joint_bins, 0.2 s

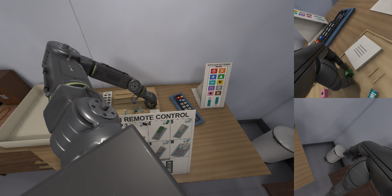R joints 123 49 -98 114 83 -81 66, 505 -160 380, 0 0 -100, 100 0 0, 81, tips 13 -10 103, 18 89 104, 3 89 105, -11 90 102, -24 88 86. L joints 40 93 -80 111 100 -17 -33, 375 386 25, 0 0 -100, -81 58 0, 12, tips 12 -22 104, 13 -57 105, 6 -37 63, -8 -34 55, -18 -33 50. Torso joints 693. Base. Head 53 49. Camera 100 63 600, 39 52 -76, 80 -61 0

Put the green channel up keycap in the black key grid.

128 128 128 128 128 128 128 255 128 128 128 128 128 128 128 128 128 128 128 128 128 128 128 128 128 128 128 128 128 128 14 128 124 128 128 131 128 128 128 128 128 128 128 128 128 128 128 128 128 128 128 128
